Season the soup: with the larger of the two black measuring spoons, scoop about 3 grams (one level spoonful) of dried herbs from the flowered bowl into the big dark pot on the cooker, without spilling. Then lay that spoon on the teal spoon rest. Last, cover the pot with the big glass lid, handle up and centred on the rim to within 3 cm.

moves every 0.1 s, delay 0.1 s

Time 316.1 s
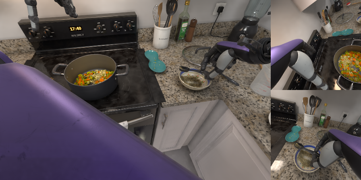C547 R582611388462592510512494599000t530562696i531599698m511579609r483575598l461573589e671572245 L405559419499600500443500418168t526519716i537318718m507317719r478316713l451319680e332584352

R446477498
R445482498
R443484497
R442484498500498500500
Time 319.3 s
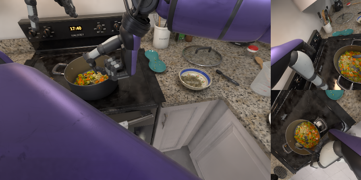C547 R454587361409537483533592520000t530562696i531599698m511579609r483575598l461573589e605532293 L405559419500600500443500418168t526519716i537318718m507317719r478316713l451319680e332584352

R491496496486507512500e508518500
R492495497487507512500e509526500
R493496497487507512500
R494496499486506513500
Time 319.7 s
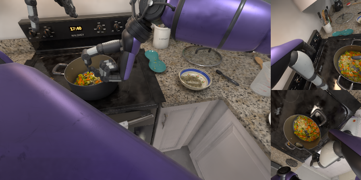C547 R449585360402517489517598496000t530562696i531599698m511579609r483575598l461573589e608540293 L405559419500600500443500418168t526519716i537318718m507317719r478316713l451319680e332584352

R494496499486505513500e507540499
R494496500486505514500e507530498
R494495499487506514500t499506498
R495496499487506514500
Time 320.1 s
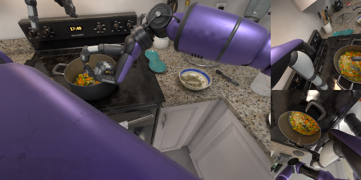C547 R446581361400495497496596474000t530562696i531599698m511579609r483575598l461573589e611551292 L405559419500600500443500418168t526519716i537318718m507317719r478316713l451319680e332584352

R496497500487506514500
R497497501487506514500
R496496500487506514500e506542492
R496496499489506513500e506531493
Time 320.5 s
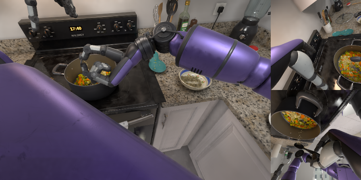C547 R444579362404476510474586455000t530562696i531599698m511579609r483575598l461573589e614567290 L405559419500600500443500418168t526519716i537318718m507317719r478316713l451319680e332584351

R498498499494504508500e504521495
R500499499498501503500
hold
hold
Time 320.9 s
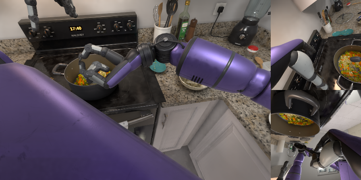C547 R444578362406469515466580451000t530562696i531599698m511579609r483575598l461573589e615571289 L405559419500600500443500418168t526519716i537318718m507317719r478316713l451319680e332584352

hold
hold
hold
R508500500505497495500
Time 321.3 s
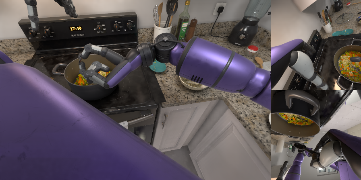C547 R444578362406469515466581451000t530562696i531599698m511579609r483575598l461573589e615571289 L405559419500600500443500418168t526519716i537318718m507317719r478316713l451319680e332584352

R516501500510494489500
R519500501512492487500
R517500500512491487500
R516500501512492486500e493466505
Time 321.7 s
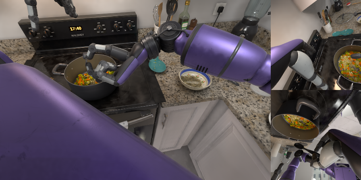C547 R452579362401484500485592463000t530562696i531599698m511579609r483575598l461573589e616558290 L405559419500600500443500418168t526519716i537318718m507317719r478316713l451319680e332584352

R516499500511492486500e492465504
R518499500511492487500e492469503
R519499500512492487500
R522499501512492486500
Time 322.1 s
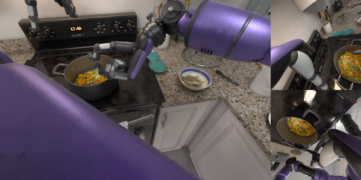C547 R460581362401504486507598480000t530562696i531599698m511579609r483575598l461573589e614542291 L405559419500600500443500418168t526519716i537318718m507317719r478316713l451319680e332584352

R526499501510491486500
R530499501510490486500
R533499502510490486500
R534498502509491486500
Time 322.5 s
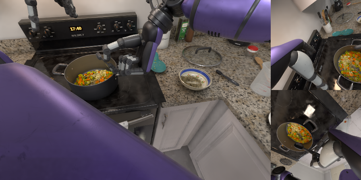C547 R473583362407526475528596498000t530562696i531599698m511579609r483575598l461573589e613529290 L405559419500600500443500418168t526519716i537318718m507317719r478316713l451319680e332584352

R534498502509490486500
R534498502510490486500
R534498501510490486500
R534499501509490486500
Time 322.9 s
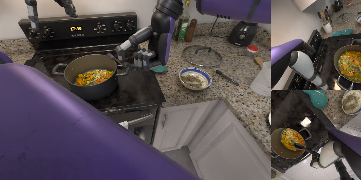C547 R489584363418548467545588517000t530562696i531599698m511579609r483575598l461573589e612518287 L405559419500600500443500418168t526519716i537318718m507317719r478316713l451319680e332584352

R534499502509490486500e493481497
R534498503508489486500
R534498503508488486500
R534498504508488486500
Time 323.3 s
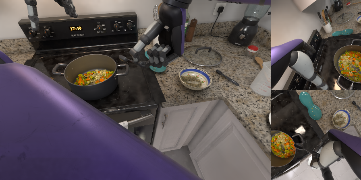C547 R506585365436566462556575536000t530562696i531599698m511579609r483575598l461573589e611508284 L405559419500600500443500418168t526519716i537318718m507317719r478316713l451319680e332584352

R534499504507488486500e498505502
R534499504507488486500
R534500504507488487500
R533499503507487487500
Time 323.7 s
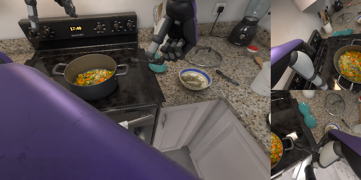C547 R522586367457581460560559554000t530562696i531599698m511579609r483575598l461573589e612505283 L405559419500600500443500418168t526519716i537318718m507317719r478316713l451319680e332584351

R533499503507487487500e504502499
R533499503507488486500e507509501
R534499504507488486500
R532499504506487487500
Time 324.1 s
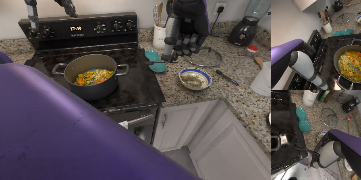C547 R539586370482591463557541571000t530562696i531599698m511579609r483575598l461573589e615503280 L405559419500600500443500418168t526519716i537318718m507317719r478316713l451319680e332584351

R531499503505487487500e507507500
R531499504505487487500e510513501
R531500504504487487500e510509499
R531499503504487487500e511507498
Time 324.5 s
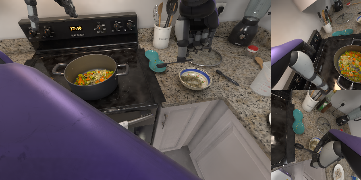C547 R554586372507595468547525585000t530562696i531599698m511579609r483575598l461573589e619502278 L405559419500600500443500418168t526519716i537318718m507317719r478316713l451319680e332584351

R530498503504487487500e515514499
R531500503504487487500e516513498
R531502503504487487500e514506495
R531503502504488486500
